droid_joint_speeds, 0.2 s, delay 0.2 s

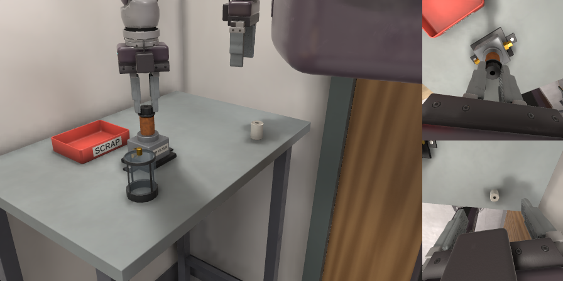R joints 38 30 29 117 0 4 -38, 289 -367 198, 0 0 -100, 0 -100 0, 94. L joints -43 70 17 50 0 43 167, 439 -170 127, 0 0 -100, -84 -55 0, 25. Torso joints 926. Base. Camera 81 495 389, 28 -86 -42, -95 -32 1

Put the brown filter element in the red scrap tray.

[0.00, 0.00, 0.00, 0.00, 0.00, 0.00, 0.01, 0.00, 0.00, 0.02, -0.01, -0.02, -0.01, 0.02, -0.01, 0.61, 0.000, 0.000, 0.000, 0.00]
